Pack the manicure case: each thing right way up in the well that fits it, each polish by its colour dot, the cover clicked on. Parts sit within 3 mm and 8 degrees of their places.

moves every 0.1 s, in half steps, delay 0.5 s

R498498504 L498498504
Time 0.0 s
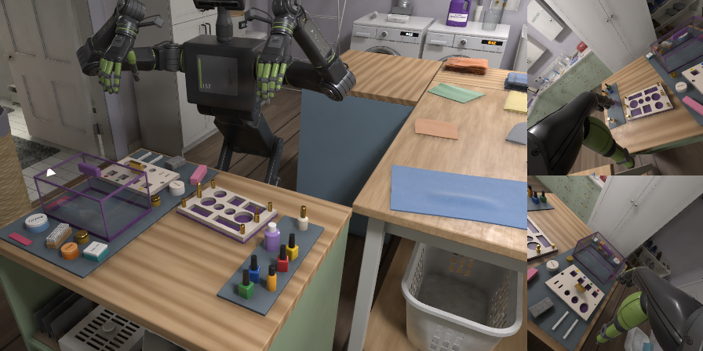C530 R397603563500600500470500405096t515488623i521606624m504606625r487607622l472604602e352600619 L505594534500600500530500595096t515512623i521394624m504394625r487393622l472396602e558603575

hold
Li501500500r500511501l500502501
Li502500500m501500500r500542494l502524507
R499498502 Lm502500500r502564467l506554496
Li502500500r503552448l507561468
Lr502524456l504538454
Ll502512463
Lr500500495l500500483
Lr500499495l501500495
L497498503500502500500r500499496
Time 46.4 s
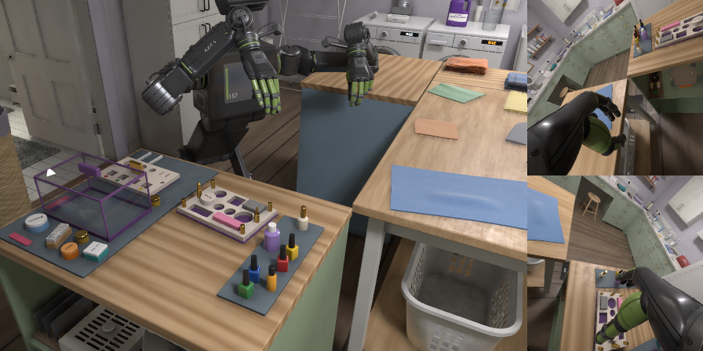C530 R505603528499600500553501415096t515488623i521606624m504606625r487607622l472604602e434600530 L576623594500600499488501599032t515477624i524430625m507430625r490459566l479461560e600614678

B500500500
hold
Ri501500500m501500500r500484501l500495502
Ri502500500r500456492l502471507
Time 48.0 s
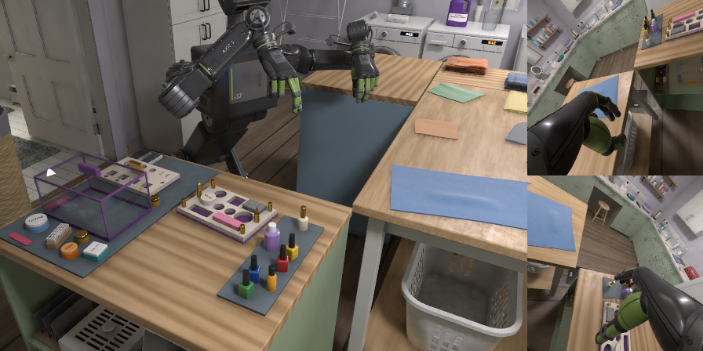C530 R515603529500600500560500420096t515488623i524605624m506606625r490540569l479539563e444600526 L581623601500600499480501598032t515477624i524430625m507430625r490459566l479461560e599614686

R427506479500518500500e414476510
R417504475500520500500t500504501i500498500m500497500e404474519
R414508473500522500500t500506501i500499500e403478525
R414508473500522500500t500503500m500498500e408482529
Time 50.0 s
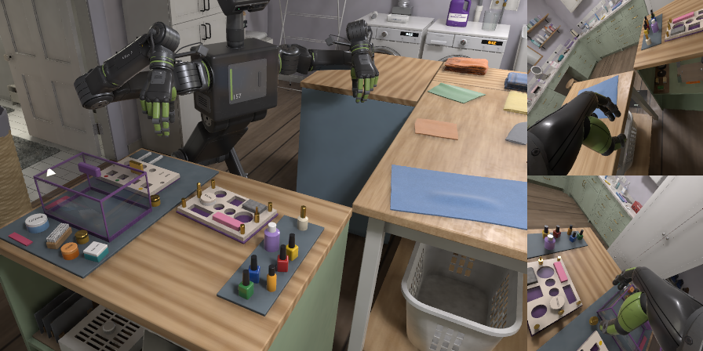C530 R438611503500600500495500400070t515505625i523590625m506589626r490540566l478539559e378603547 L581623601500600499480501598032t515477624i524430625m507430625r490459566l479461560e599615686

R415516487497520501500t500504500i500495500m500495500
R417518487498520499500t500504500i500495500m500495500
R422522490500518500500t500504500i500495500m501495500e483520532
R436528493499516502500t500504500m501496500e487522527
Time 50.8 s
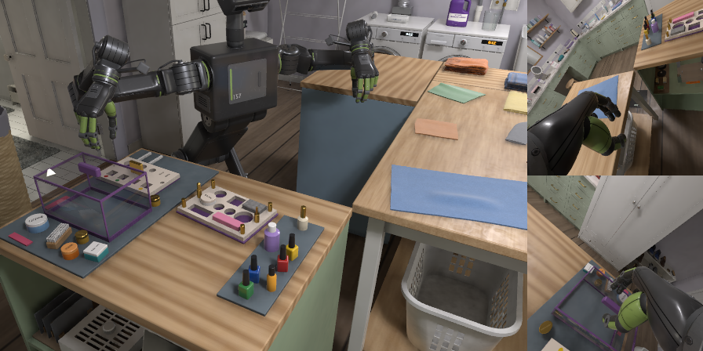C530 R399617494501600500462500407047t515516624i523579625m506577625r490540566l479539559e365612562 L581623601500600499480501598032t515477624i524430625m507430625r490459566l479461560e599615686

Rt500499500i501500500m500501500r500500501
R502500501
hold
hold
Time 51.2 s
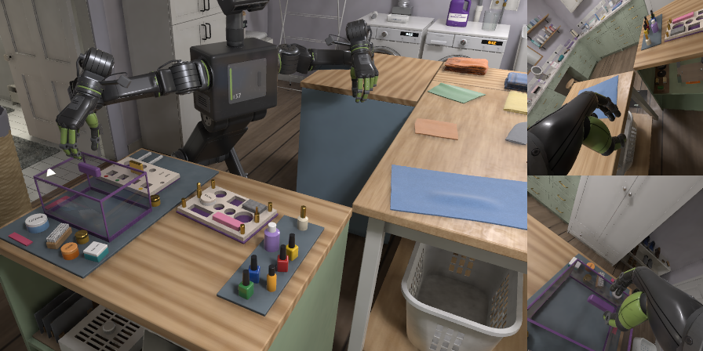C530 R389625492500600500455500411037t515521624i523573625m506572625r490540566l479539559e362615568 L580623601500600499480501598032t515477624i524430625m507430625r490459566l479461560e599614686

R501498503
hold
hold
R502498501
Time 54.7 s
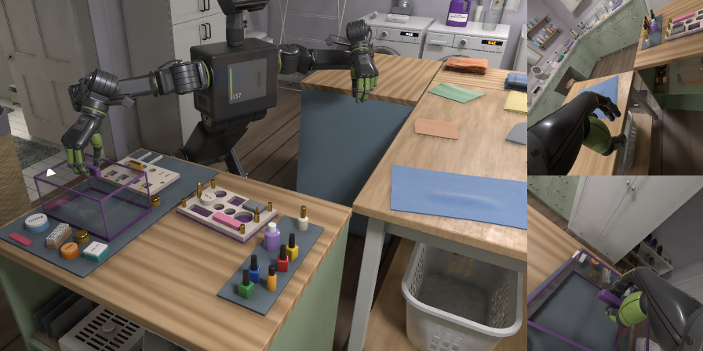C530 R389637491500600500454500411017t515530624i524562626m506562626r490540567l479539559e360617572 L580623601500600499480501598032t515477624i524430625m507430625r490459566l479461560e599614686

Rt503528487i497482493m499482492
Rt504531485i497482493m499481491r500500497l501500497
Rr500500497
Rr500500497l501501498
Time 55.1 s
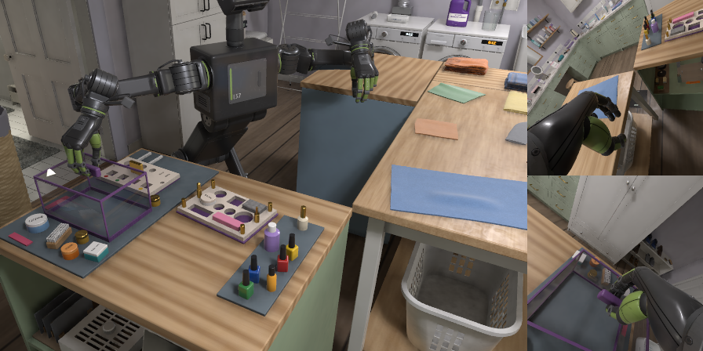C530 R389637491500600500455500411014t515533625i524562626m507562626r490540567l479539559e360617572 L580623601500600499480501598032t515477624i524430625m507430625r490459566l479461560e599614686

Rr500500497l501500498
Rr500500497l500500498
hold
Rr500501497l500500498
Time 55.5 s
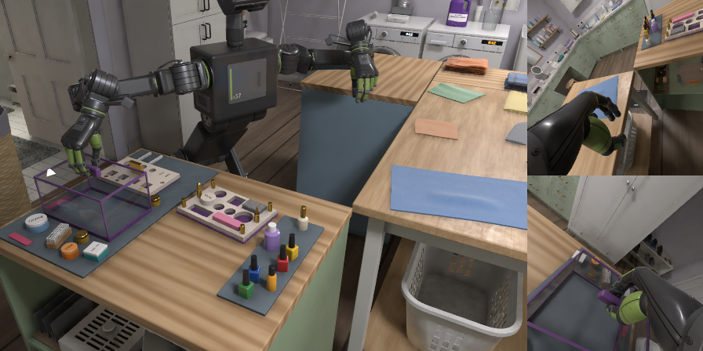C530 R389637491500600500455500411010t515534624i523559625m507559626r490540563l479539557e360617572 L580623601501600499480501598032t515477624i524430625m507430625r490459566l479461560e599614686

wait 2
R502492501r499501499l500501499
R503484499
R503472499
R503462499r500501499l500501499
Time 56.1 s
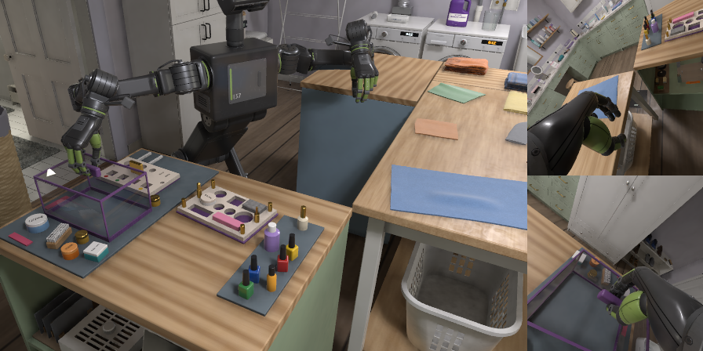C530 R389637491500600500455500411010t515534624i523559625m507559626r491540558l479540553e360617572 L580623601500600499480501598032t515477624i524430625m507430625r490459566l479461560e599614686

R502452501
R504446500
R516446492
R532452481
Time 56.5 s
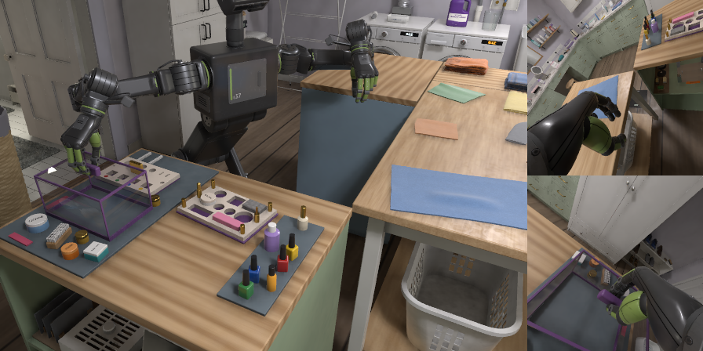C530 R389635491500600501454501411010t516534624i523559625m507559626r490541557l478541552e361616572 L580623601501600499480501598032t515477624i524430625m507430625r490459566l479461560e599614686

R548470468499500502500
R558488459
R561496456
R561496456
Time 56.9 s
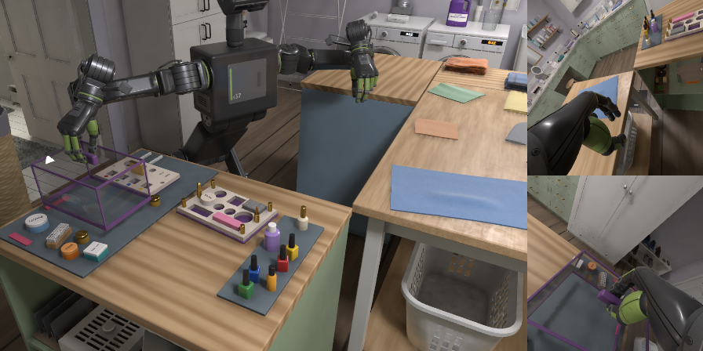C530 R390626490500600500454500411010t516534624i523559626m507559626r490542556l478541551e362615568 L580623601501600499480501598032t515477624i524430625m507430625r490459566l479461560e599614686

R561496456
R563496457
R565496458
R565496458e550478458
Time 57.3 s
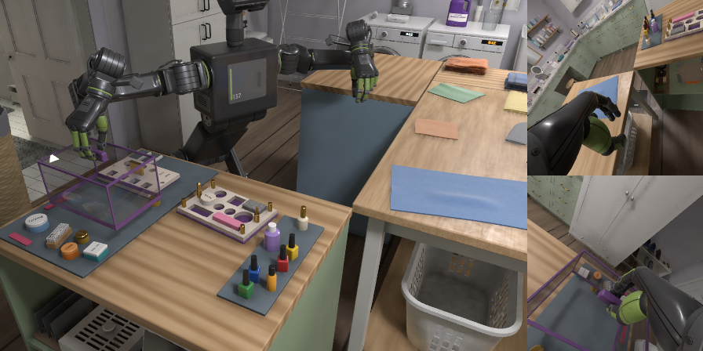C530 R400621483500600500455500411010t516534624i523559625m507559626r490542556l478541551e368610558 L580623601501600499480501598032t515477624i524430625m507430625r490459566l479461560e599614686

R563494457e553476461
R561492456e554478464
R559494457
R559494457
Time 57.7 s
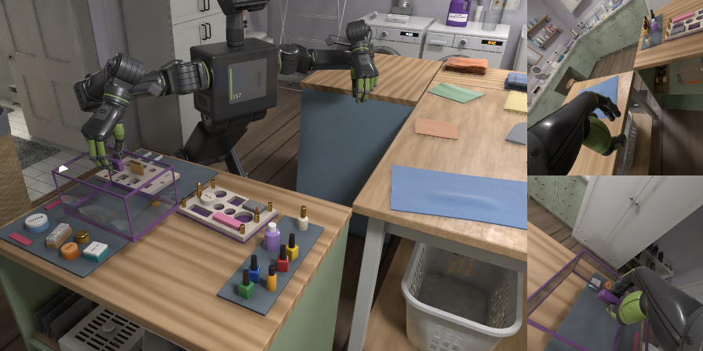C530 R414622472500600500455500411010t516534624i523559625m507559626r490542556l478541551e377606547 L580623601501600499480501598032t515477624i524430625m507430625r490459566l479461560e599614686

R558498459
R562496459
R562496459
R559496457
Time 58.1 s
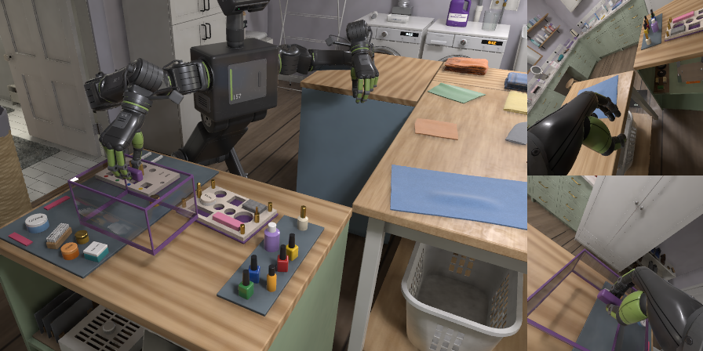C530 R428622462500600500454500411010t516534624i523559626m507559626r490542556l478541551e389601538 L581623601500600499480501598032t515477624i524430625m507430625r490459566l479461560e599615686

R553506461
R543520470
R525532482t502531486r500501499
R509538493e504512500
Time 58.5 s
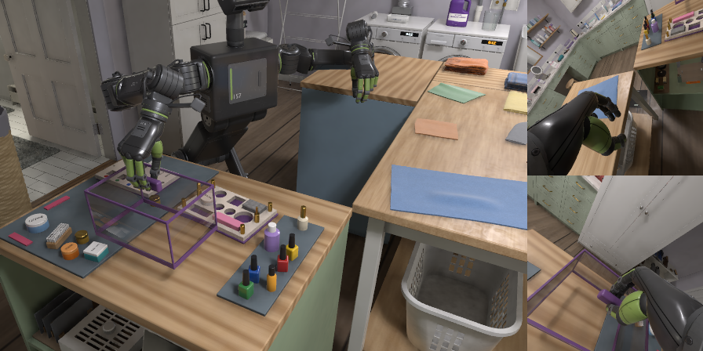C530 R441623452500600501454500411010t516534624i523559626m507559626r490542556l478541551e404598531 L581623601500600499480501598032t515477624i524430625m507430625r490459566l479461560e599614687

R500534500
R498526504
R498518506
R498510504
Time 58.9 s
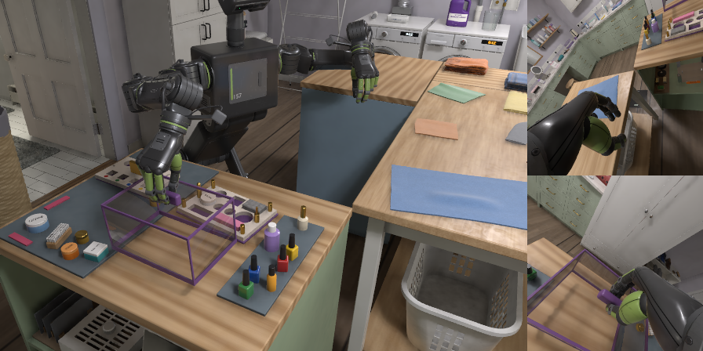C530 R452627443500600501455500411010t516534624i523559626m507559626r490542556l478541551e419598527 L581623601500600499480501598032t515477624i524430625m507430625r490459566l479461560e599614687

hold
hold
hold
hold
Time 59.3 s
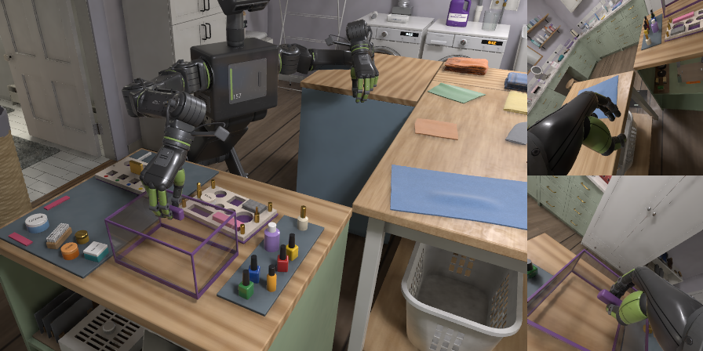C530 R452635443500600500455500411010t515534624i523559625m507559626r490543556l478541551e419601526 L581623601500600499480501598032t515477624i524430625m507430625r490459566l479461560e598614687

hold
hold
hold
R500494506
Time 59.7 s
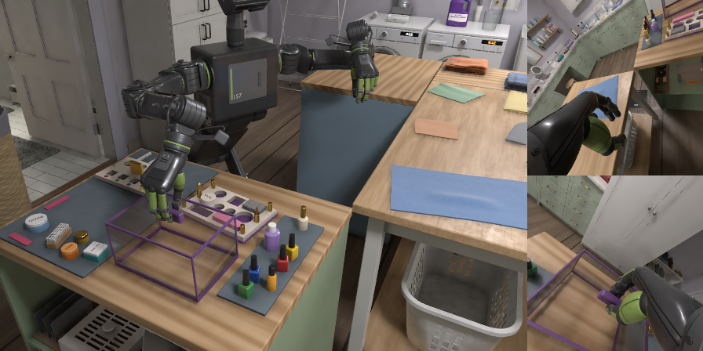C530 R452636443500600500454500411010t515534624i523559625m507559626r490543556l478541551e418602526 L581623601500600499480501598032t515477624i524430625m507430625r490459566l479461560e598614687

hold
hold
hold
hold
R499496502
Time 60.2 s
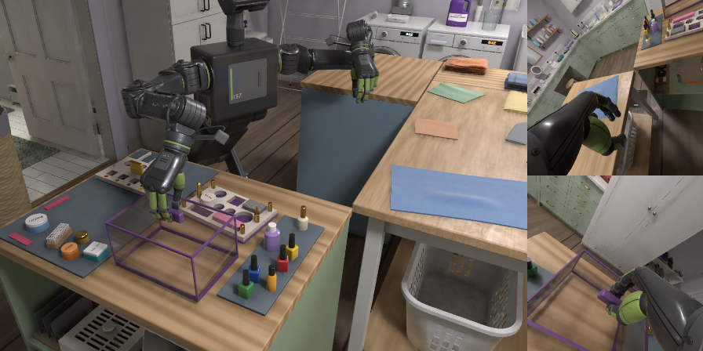C530 R452636443500600500454500411010t515534624i523559625m507559626r490543556l478541551e418602526 L581623601500600499480501598032t515477624i524430625m507430625r490459566l479461560e599614687

R499498502
hold
R500498504
R500498504
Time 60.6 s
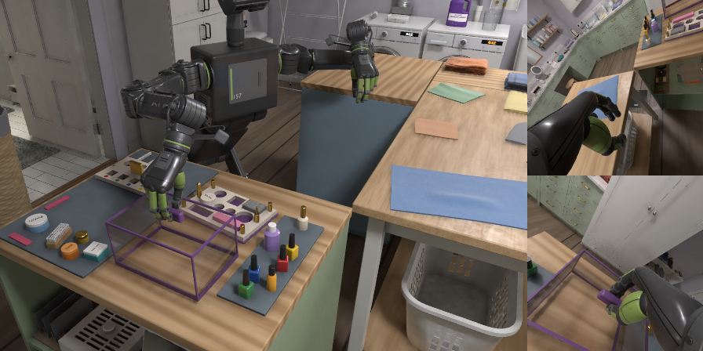C530 R452636443500600500454500411010t515534624i523559625m507559626r490543556l478541551e418602526 L581623601500600499480501598032t515477624i524430625m507430625r490459566l479461560e599614687

hold
R499496502
R499498502
R500498504
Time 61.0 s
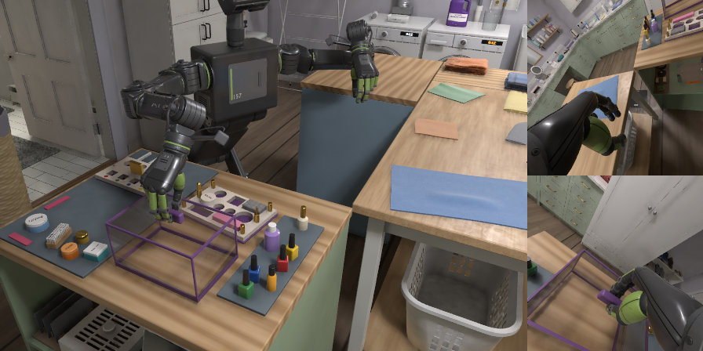C530 R452637443500600500455500411010t515534624i523559625m507559626r490543556l478541551e418602526 L581623601500600499480501598032t515477624i524430625m507430625r490459566l479461560e598614687

R500498504
R498498504
hold
hold
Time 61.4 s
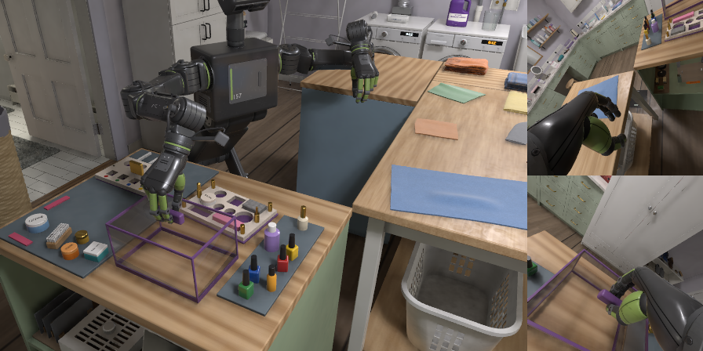C530 R452637443500600500454500411010t515534624i523559625m507559626r490543556l478541551e418602526 L581623601500600499480501598032t515477624i524430625m507430625r490459566l479461560e599614687

hold
hold
hold
R499498502
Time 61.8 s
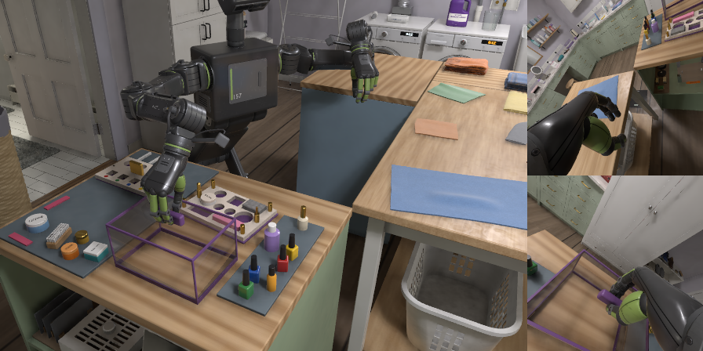C530 R452638443500600500455500411010t515534624i523559625m507559626r490543556l478541551e417603526 L581623601500600499480501598032t515477624i524430625m507430625r490459566l479461560e599614687

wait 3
R498498504
hold
R499498502
R499500502
R499494502
hold
hold
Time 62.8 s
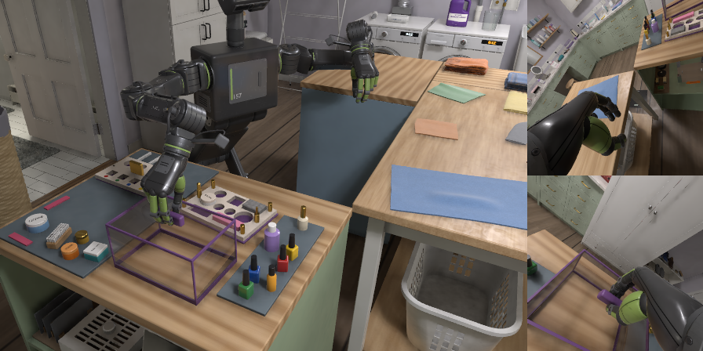C530 R452639443500600500455500411010t515534624i523559625m507558626r490543556l478541551e417603526 L581623601500600499480501598032t515477624i524430625m507430625r490459566l479461560e598614687

hold
hold
hold
R498498504t501524490i499488495m499487493
Rt500509498i500496499m499495498
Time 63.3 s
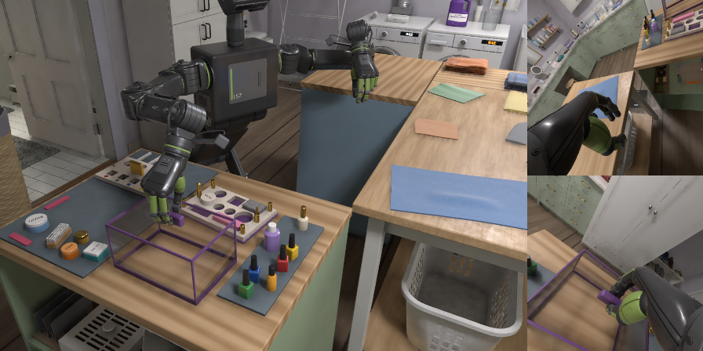C530 R452639443499600500454500411010t515534624i523559625m507558626r490543556l478541551e418603526 L581623601500600499480501598032t515477624i524430625m507430625r490459566l479461560e599614687

Rt500499500i500501500m500501500
R501498503t500497500i499503500m500503500
Rt500495500i500505500m500505500
Rt500490499i500510499m500511499r500498504l500500503
Rt500493500i500508500r500499503l500499503
Ri500505500m500505500r500498507l501498506
R499496502t499500500i500501500r500499504l500499503
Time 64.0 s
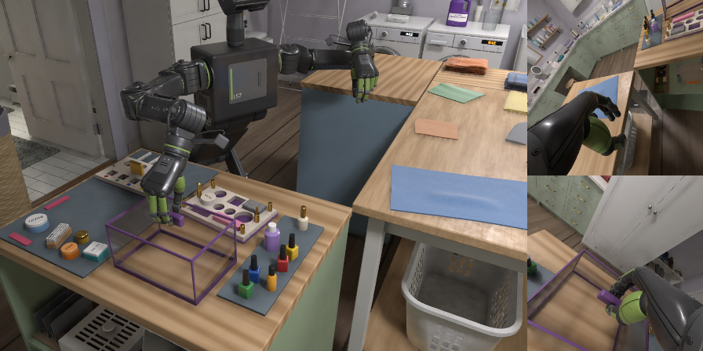C530 R452639443500600500454500411012t516532625i524560626m507559626r490543556l478541551e417603526 L581623601500600499480501598032t515477624i524430625m507430625r490459566l479461560e598614687

R499488502m499499500l500500503
R499480502t500501500r500500502l500500502
R498470504r500500502
R498464504r500500502
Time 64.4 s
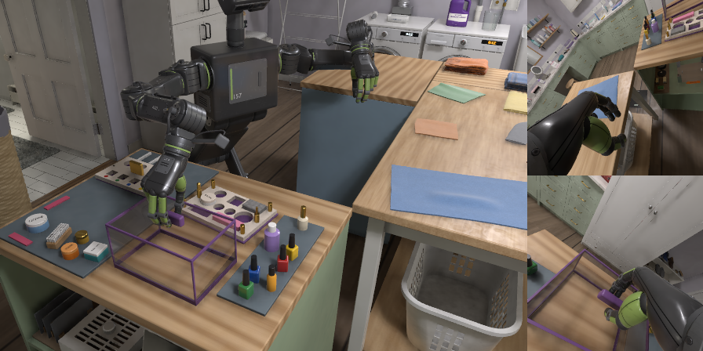C530 R452639443500600500454500411030t515524624i524569625m507569625r490541558l478541553e418603526 L581623601500600499480501598032t515477624i524430625m507430625r490459566l479461560e599614687

R501468503r500500502l500500501
R502476501r500500502
R499484502l501499501
hold
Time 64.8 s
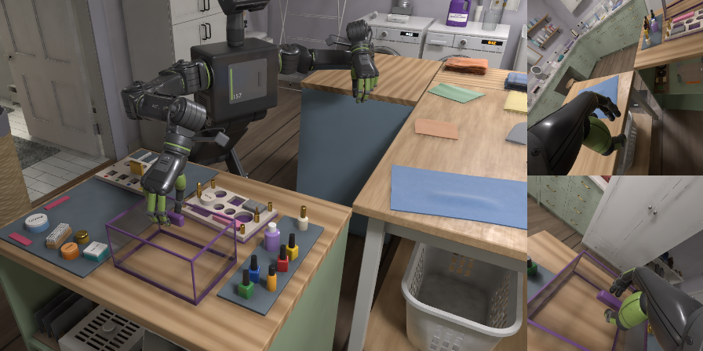C530 R452637443500600500454500411031t515524624i523570625m506570625r490540563l478540557e418602526 L581623601500600499480501598032t515477624i524430625m507430625r490459566l479461560e599614687

R499498502
hold
R499498502
R492498503
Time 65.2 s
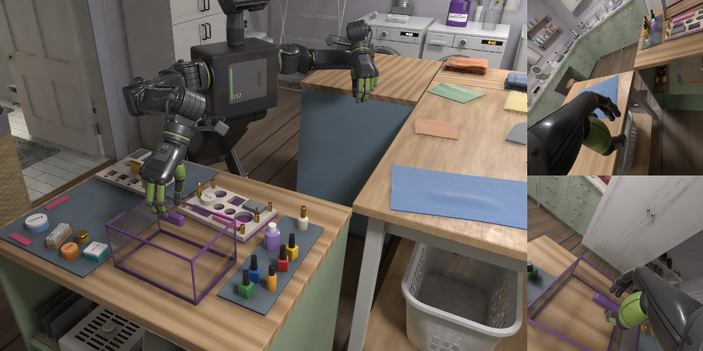C530 R452631443500600500454500411030t515524624i523570625m506570625r490540565l478540559e419600526 L581623601500600499480501598032t515477624i524430625m507430625r490459566l479461560e599614687

R483496504t500499500i500501500m500501500
R471496508
R460496507t500498500i500502500m500502500
R447496508500502500500
R436496508t500497500i500502500m500502500
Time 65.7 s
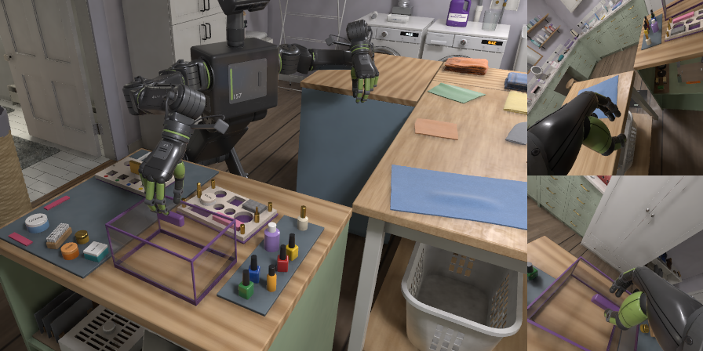C530 R452630443500600500455500411030t515524624i523570625m506570625r490540566l479539559e420599526 L581623601500600499480501598032t515477624i524430625m507430625r490459566l479461560e599614687

R425496508
R418494510500502500500t500497500i500503500m500503500
R415492513
R412492514500502500500t500497500i500503500m500503500
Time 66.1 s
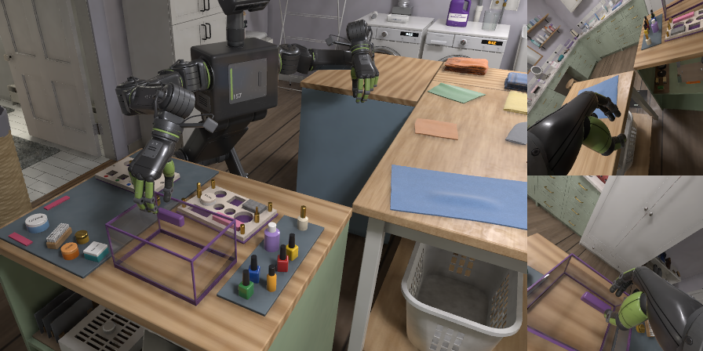C530 R445630444500600500454500411033t515523624i524571625m506571625r490540566l479539559e414600527 L581623601500600499480501598032t515477624i524430625m507430625r490459566l479461560e599614687

R410494513
R410494513500502500500t500497500i500503500m500503500e452500528
R412496514
R415502513500502500500t500497500i500503500m500503500
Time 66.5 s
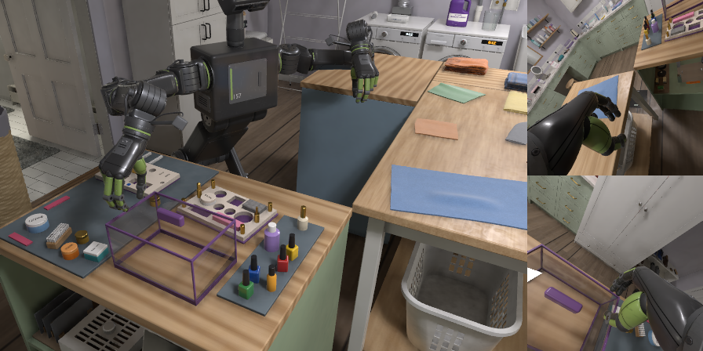C530 R428629446499600500453500412038t515520624i524574625m506574625r490540566l479539559e403602531 L581623601500600499480501598032t515477624i524430625m507430625r490459566l479461560e599614687

R420518510
R430536508500502500500t500498500
R446556504
R466570499
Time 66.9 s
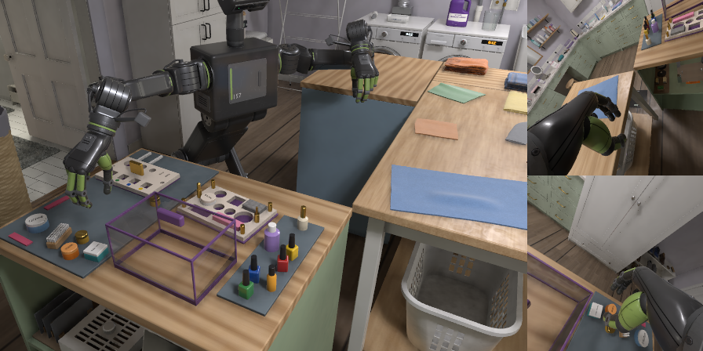C530 R408629448500600500452500412044t515517624i524577625m506577625r490540566l479539559e392603536 L581623601500600499480501598032t515477624i524430625m507430625r490459566l479461560e599614687

R482570497
R493562497
R497550497
R499540497
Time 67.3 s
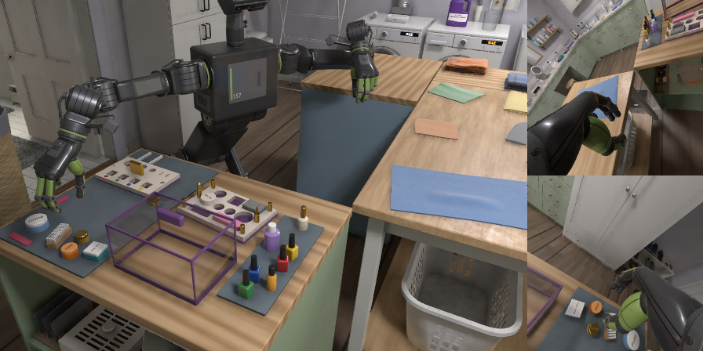C530 R392635449500600500451500413049t515515624i524579625m506579625r490540566l479539559e384605542 L581623601500600499480501598032t515477624i524430625m507430625r490459566l479461560e599614687

R501528498
R502516501
hold
R501498503
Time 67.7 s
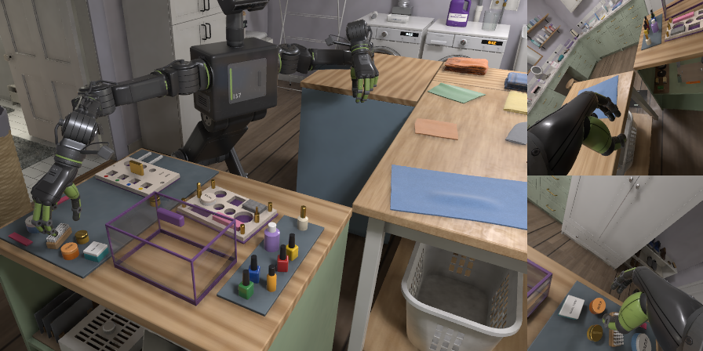C530 R388650448500600500451500413049t515515624i524579625m506579625r490540566l479539559e381609544 L581623601500600499480501598032t515477624i524430625m507430625r490459566l479461560e599614687

hold
hold
hold
R501500503
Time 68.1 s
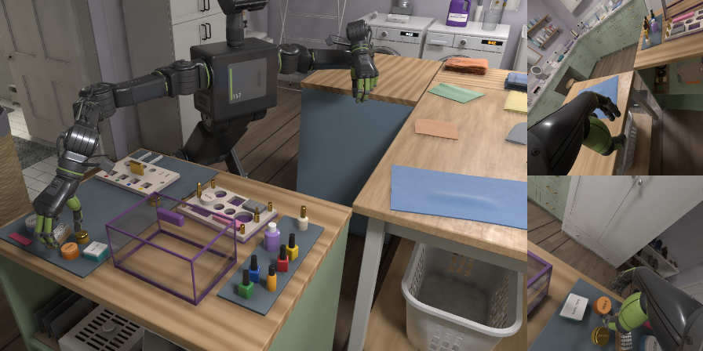C530 R388656447500600500451500413049t515515624i524579625m506579625r490540566l479539559e381610544 L581623601500600499480501598032t515477624i524430625m507430625r490459566l479461560e599614687

R501506503
R500512504
R500516504
R500520504
R503522503
R503520503
R501518503
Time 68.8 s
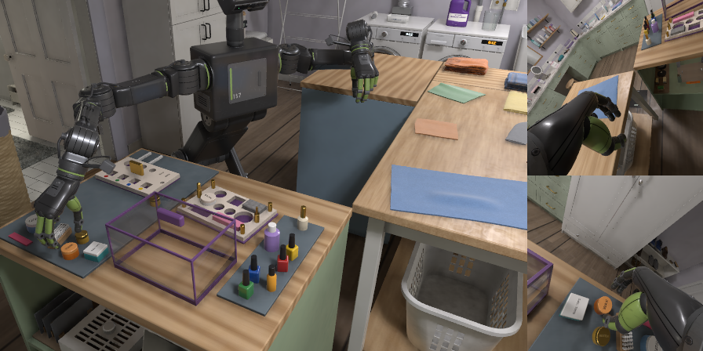C530 R388657447500600500451500413049t515515624i524579625m506579625r490540566l479539559e381610544 L581623601500600499480501598032t515477624i524430625m507430625r490459566l479461560e599614687

R501512503
R502506501
R501502503
hold
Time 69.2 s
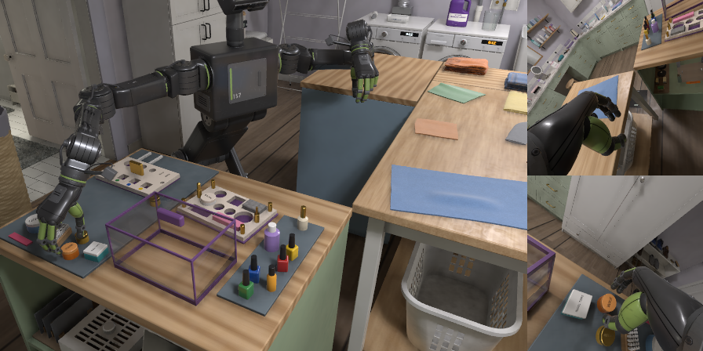C530 R388662448500600500451500413049t515515624i524579625m506579625r490540566l479539559e381611544 L581623601500600499480501598032t515477624i524430625m507430625r490459566l479461560e599614687

hold
hold
Rt500512500i500488500m500488500
hold
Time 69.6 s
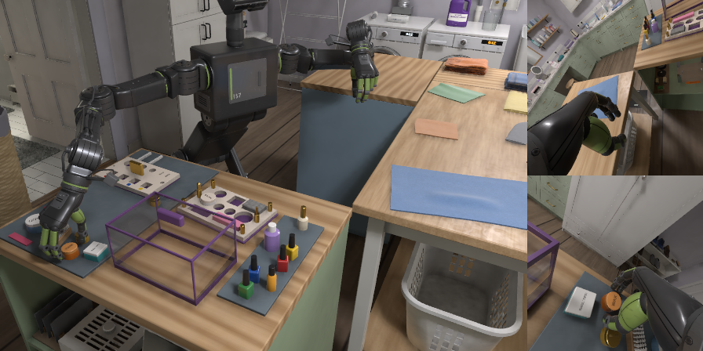C530 R388666448500600500451500413049t515515624i524579625m506579625r490540566l479539559e381612544 L581623601500600499480501598032t515477624i524430625m507430625r490459566l479461560e599614687

Rt500508500i500492500m500492500
Rt501504499i500500499m500499499r500500499
Rt501512497i499497499m500496498r500500497l500501498
Rt502519495i499493498m500492497l500500497
Ri499492498r500500497
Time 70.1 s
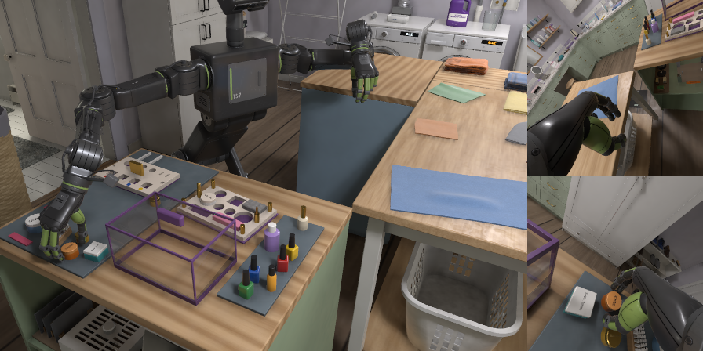C530 R388666448500600500451500413045t515517624i524577625m506577626r490540566l479539559e381612544 L581623601500600499480501598032t515477624i524430625m507430625r490459566l479461560e599614687

Rt501518496i499490498m500489497r500500497l501500498
Rm500489496r500500497l501501498
Rr500500497l501501498
Rt501518495r500500497l500500498
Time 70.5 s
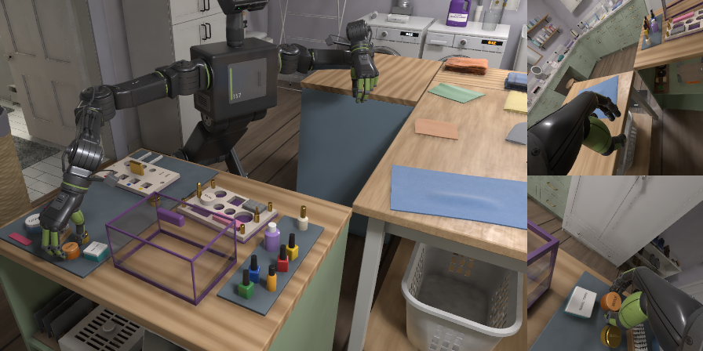C530 R388666448500600500451500413032t515524624i524570625m506571625r490540565l479539559e381612544 L581623601500600499480501598032t515477624i524430625m507430625r490459566l479461560e599614687

hold
Rt501519495r500501497l500500498
R501492503
R501484503
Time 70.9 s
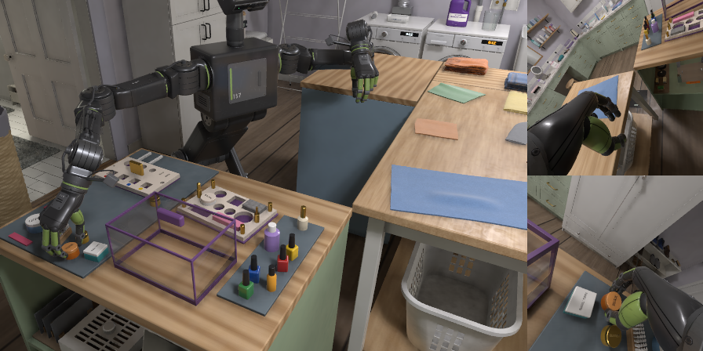C530 R388666448500600500451500413030t515525624i524569625m506570625r490540561l479539556e381612544 L581623601500600499480501598032t515477624i524430625m507430625r490459566l479461560e599614687

R501474503r499501499l500501499
R502464501
R502452505
R504440510500496500500m499491497r500501499l500501499
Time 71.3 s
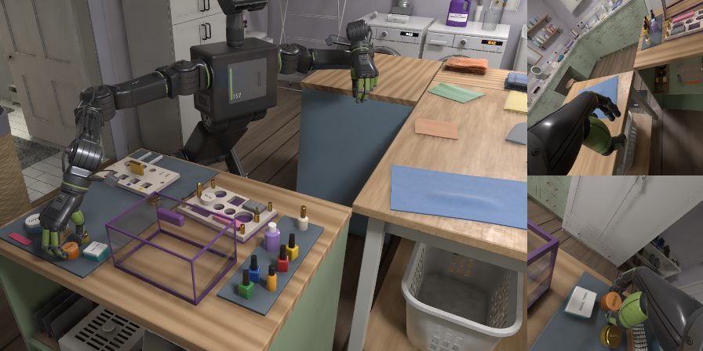C530 R388666448500600500451500413030t515524624i524569625m507570625r491541558l479540553e381612544 L581623601500600499480501598032t515477624i524430625m507430625r490459566l479461560e599614687

R513440527500488500500
R526450547500476500500
R533466561500470500500
R533482568500468500500
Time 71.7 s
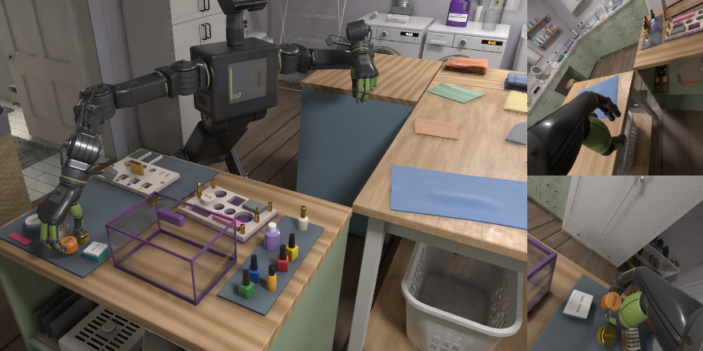C530 R388660448500600500451500413030t515524624i524569625m507570625r490542557l479541552e381611544 L581623601500600499480501598032t515477624i524430625m507430625r490459566l479461560e599614687

R533492568501466498500
R533496568501464498500e465508548
R535496568501464498500e468512547 Le500506496
R538496570501466498500e473508545
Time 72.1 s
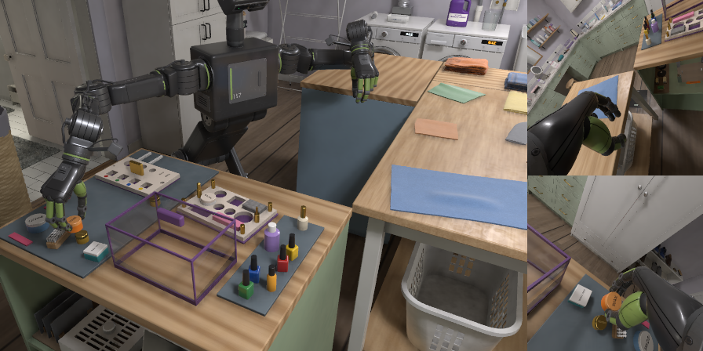C530 R392649455500600500462500408030t515525624i524569625m506570625r490542556l478542551e376610548 L581623601500600499480501598032t515477624i524430625m507430625r490459566l479461560e599614687

R539494568503466499500e478504543
R540498566502466501500e481506540
R542496561500466500500e484508533
R547496558501466498500e489506526
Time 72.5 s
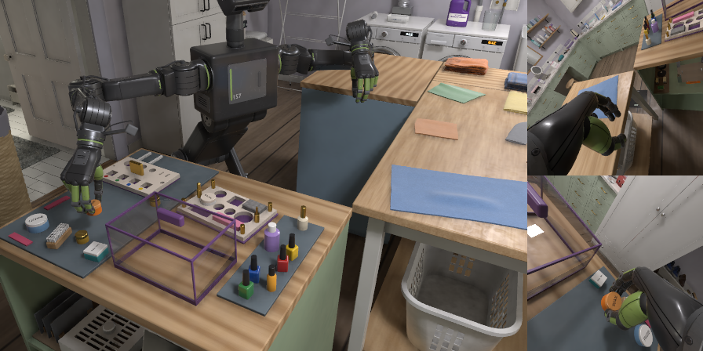C530 R399648469500600499487499401030t515525624i524569625m506570625r490542556l478542551e367610559 L581624601500600500480501598032t515477624i524430625m507430625r490459566l479461560e599615686

R553498554503464499500e493506517
R556496547501464498500
R559498541501466498500
R561500536502468501500
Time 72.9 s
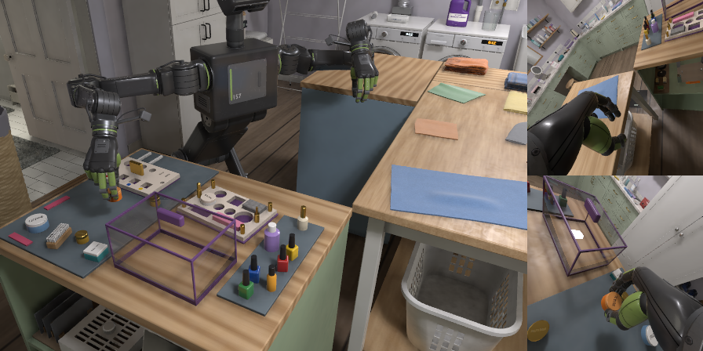C530 R407647484499600499512499401030t515525624i524569625m506570625r490542556l478542551e362612569 L580623601500600499480501598032t515477624i524430625m507430625r490459566l479461560e599615686

R567500532502466501500
R570498531501466498500
R570496529501466498500
R571494527500466500500
